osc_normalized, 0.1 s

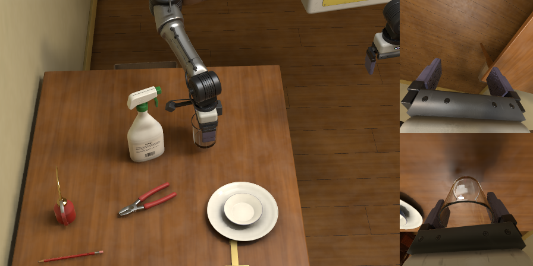R 400 -552 81, 0 0 -100, -100 0 0, 79. L 447 -41 279, 0 0 -100, 0 -100 0, 94. Base. Camera 1662 -812 1593, -63 12 -77, 20 98 -1

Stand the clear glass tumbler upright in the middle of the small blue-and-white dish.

[0.001, 0.001, 0.067, 0.000, 0.000, 0.000, -0.48, 0.000, 0.000, 0.000, 0.000, 0.000, 0.000, -1.00, 0.000, 0.000, 0.000]
